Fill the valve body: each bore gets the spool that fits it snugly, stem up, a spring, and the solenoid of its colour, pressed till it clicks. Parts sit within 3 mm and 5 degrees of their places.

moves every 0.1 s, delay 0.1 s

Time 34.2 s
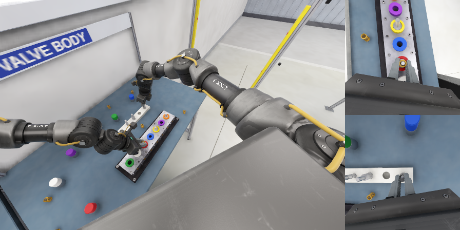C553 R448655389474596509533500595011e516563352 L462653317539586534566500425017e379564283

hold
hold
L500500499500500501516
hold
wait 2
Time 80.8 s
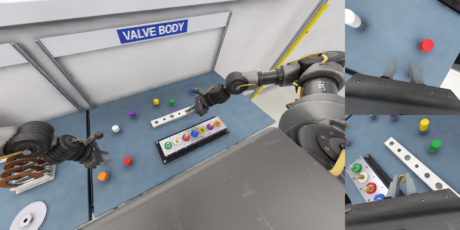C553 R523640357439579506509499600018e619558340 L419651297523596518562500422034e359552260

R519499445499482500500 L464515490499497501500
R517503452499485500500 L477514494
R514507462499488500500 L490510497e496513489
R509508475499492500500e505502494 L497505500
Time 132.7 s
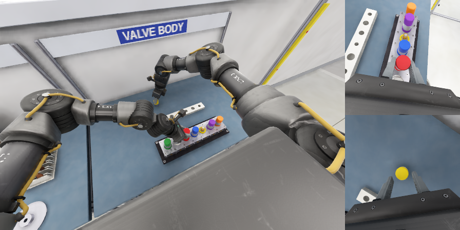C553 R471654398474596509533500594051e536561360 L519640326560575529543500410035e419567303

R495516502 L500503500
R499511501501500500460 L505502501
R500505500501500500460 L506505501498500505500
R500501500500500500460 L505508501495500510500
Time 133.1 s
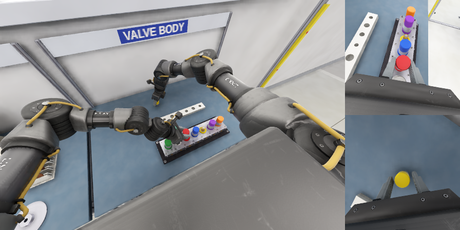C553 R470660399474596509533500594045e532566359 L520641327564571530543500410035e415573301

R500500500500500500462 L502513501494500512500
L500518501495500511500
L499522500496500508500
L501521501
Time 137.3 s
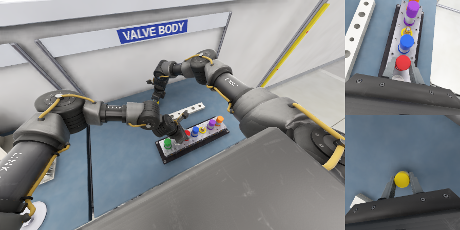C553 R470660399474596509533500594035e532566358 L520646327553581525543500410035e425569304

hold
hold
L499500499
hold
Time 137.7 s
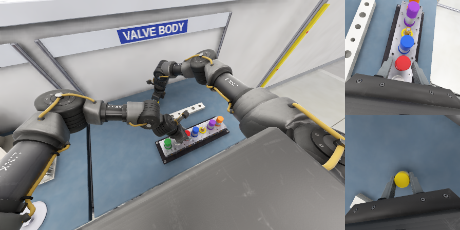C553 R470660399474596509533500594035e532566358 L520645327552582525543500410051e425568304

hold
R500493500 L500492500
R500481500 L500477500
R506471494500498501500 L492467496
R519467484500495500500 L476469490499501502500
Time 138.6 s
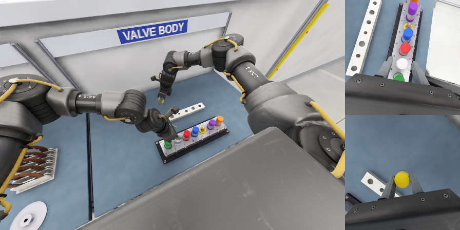C553 R482646389473596506521500598035e550555362 L504632321548585523543500410051e414556302

R545487462499485500500 L443502479497500506500
R546488461499485500500e551485493 L444503479497500506500e459489481
R547489461499484500500e550487490 L444504479497501505500e460489479
R547490461499484499500 L446504479497501505500
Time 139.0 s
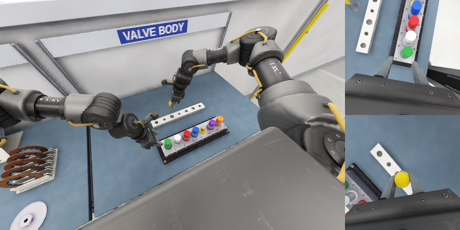C553 R501641374472596501501500600035e572549361 L482633312541589520543500410051e397551295

R547491461499484499500 L451504481498500504500
R547492461499485500500 L459504485498500504500
R547493460499485500500 L473503490
R548494461500485500500 L488501495
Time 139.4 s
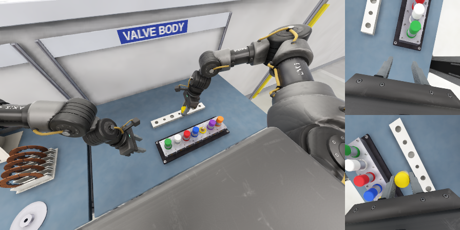C553 R519637359473596495480500598035e592546356 L464634306537591518543500410051e383548286

R547496462500486500500e543498476
R547498462499487499500
R540501466499489499500
R531506473499492500500
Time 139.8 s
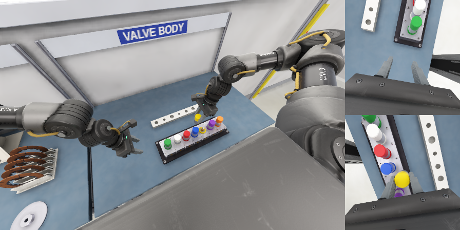C553 R537636344475596490462500593035e609546347 L462635305536592517543500410051e380548284

R520508483499495500500
R510507492
R503504498
R500502500
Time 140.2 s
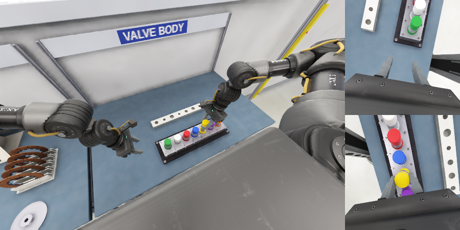C553 R544639338475596488457500590035e618550341 L462635305536592517543500410051e380548284

hold
hold
hold
R502504501497500506500
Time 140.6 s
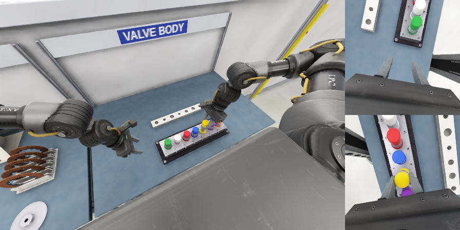C553 R544639338475596488457500590035e618550341 L462635305536592517543500410051e380548284

R504508503495499512500
R506509503495500513500
R504505502497500509500
R500503500
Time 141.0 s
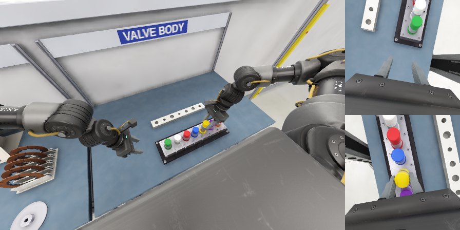C553 R546642339463591482457500590035e625553335 L462635305536592517543500410051e380548284

R495502498
R494504497502500495500
R496507498504500490500
R498510499505500488500 L500500500
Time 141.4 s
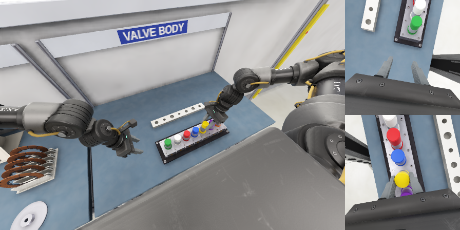C553 R545643339465592483456500590035e625554335 L462635305536592517543500410051e380548284

R499513500505500490500
R500512499503500494500
R501509499
R500506500
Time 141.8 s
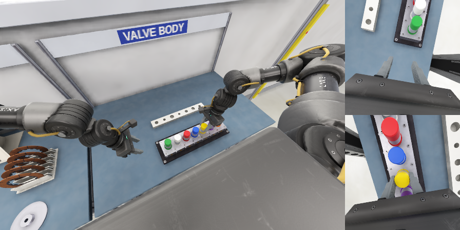C553 R545647339476596488456500590035e617554342 L462635305536592517543500410051e381548284

hold
R500502500
R500499500
R500498500
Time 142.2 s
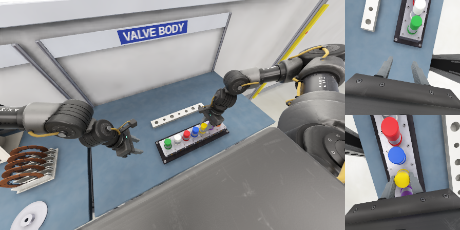C553 R544647339476596488456500590035e617554342 L462635305536592517543500410051e380549284

hold
hold
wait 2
R500499500500500500516
hold
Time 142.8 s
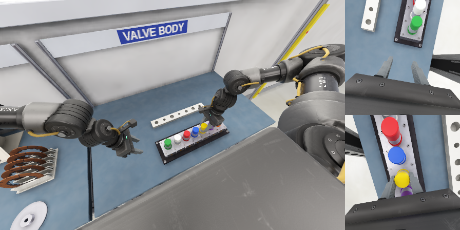C553 R544647338475596488456500590035e617554342 L462635305536592517543500410051e380548284

hold
hold
hold
hold
R500491500e500493499
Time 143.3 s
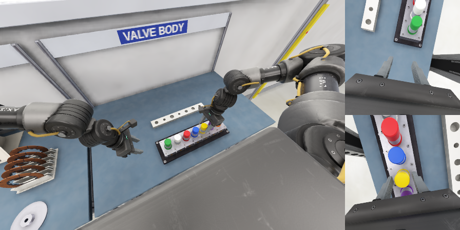C553 R544647339475596488456500590051e617554342 L462635305536592517543500410051e380548284

R500476500e502485497
R496465505
R490463513
R482467524
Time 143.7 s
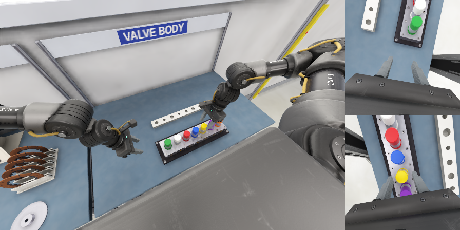C553 R544638340475596488456500590051e617550341 L462635305536592517543500410051e380549284

R476472534
R472477540
R472481540e470483517
R475485535
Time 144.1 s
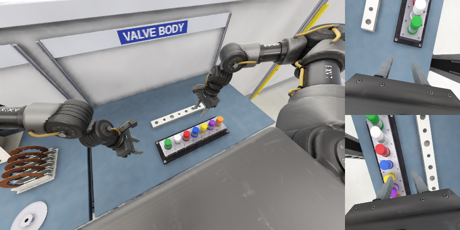C553 R534627353476596488456500590051e610543346 L462635305536592517543500410051e380549284

R480488528
R486492519
hold
R498499502
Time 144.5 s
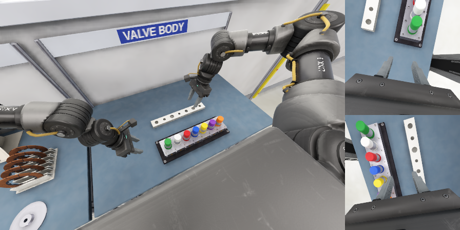C553 R527622363476596488456501590051e600538351 L462634305536592517543500410051e380548284

hold
hold
R500500500
hold
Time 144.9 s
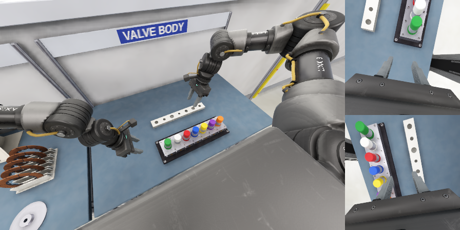C553 R526622363476596488456500590051e599537351 L462634305536592517543500410051e380548284

hold
hold
hold
hold
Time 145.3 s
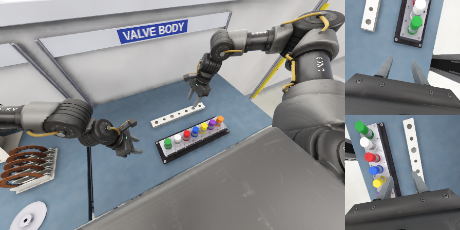C553 R527622364475596488456500590051e599537351 L462634305536592517543500410051e380548284

hold
hold
hold
hold
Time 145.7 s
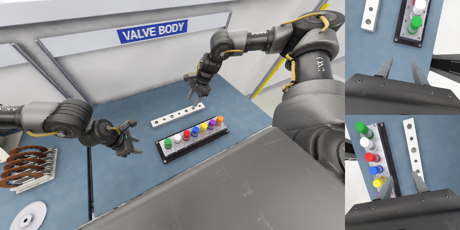C553 R527622364475596488456500590051e599537351 L462634305536592517543500410051e380548284

done
